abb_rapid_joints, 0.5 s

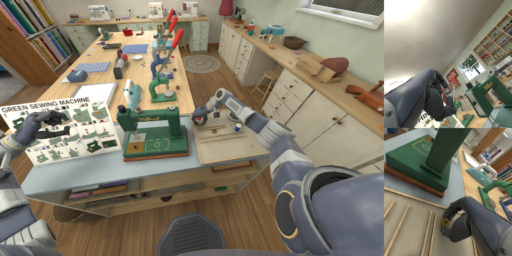R joints 28 66 -72 41 96 -66 -69, 630 -168 26, 0 0 -100, 34 94 0, 18, tips 15 28 124, 24 61 125, 7 62 125, -10 41 63, -21 39 57. L joints 63 48 -30 59 126 -93 -76, 515 364 273, 46 -79 -41, -23 34 -91, 12, tips 17 -28 106, 17 -66 108, 6 -43 74, -10 -40 66, -21 -39 59. Torso joints 647. Base. Head -11 50. Camera 110 -15 624, 63 -13 -77, -20 -98 0
T_ROB_R: MoveAbsJ [27.8,66.4,-72.3,40.8,95.9,-66.0,-68.8], vmax, fine, tool0;
T_ROB_R: g_MoveTo 18.5;
T_ROB_R: Set_thumb [15.1,28.2,124.0];
T_ROB_R: Set_index [24.2,61.3,125.4];
T_ROB_R: Set_middle [6.6,62.0,125.4];
T_ROB_R: Set_ring [-9.8,40.6,63.3];
T_ROB_R: Set_little [-21.1,39.3,57.0];
T_ROB_L: MoveAbsJ [63.0,48.4,-30.2,58.6,126.4,-92.9,-76.0], vmax, fine, tool0;
T_ROB_L: g_MoveTo 11.8;
T_ROB_L: Set_thumb [17.4,-27.8,106.1];
T_ROB_L: Set_index [17.5,-65.9,107.8];
T_ROB_L: Set_middle [6.4,-43.4,73.8];
T_ROB_L: Set_ring [-9.8,-40.4,66.2];
T_ROB_L: Set_little [-21.4,-39.3,59.2];
Set_torso [647.0];
Set_base [0.0,0.0,0.0];
Set_head [-11.4,49.8];

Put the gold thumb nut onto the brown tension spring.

T_ROB_R: MoveAbsJ [29.1,68.3,-73.7,43.4,97.2,-66.7,-66.4], vmax, fine, tool0;
T_ROB_R: g_MoveTo 3.7;
T_ROB_R: Set_thumb [16.1,39.2,121.3];
T_ROB_R: Set_index [23.2,56.1,123.9];
T_ROB_R: Set_middle [6.4,56.6,123.5];
T_ROB_R: Set_ring [-9.8,40.6,58.7];
T_ROB_R: Set_little [-20.7,39.7,53.9];
T_ROB_L: MoveAbsJ [63.0,48.3,-30.2,58.6,126.4,-93.0,-76.1], vmax, fine, tool0;
T_ROB_L: Set_thumb [17.0,-27.7,106.0];
T_ROB_L: Set_index [17.5,-65.8,107.8];
T_ROB_L: Set_middle [6.3,-43.9,73.1];
T_ROB_L: Set_ring [-9.8,-40.4,66.3];
T_ROB_L: Set_little [-21.2,-39.3,58.6];
Set_torso [647.9];
Set_base [-0.2,-0.2,0.0];
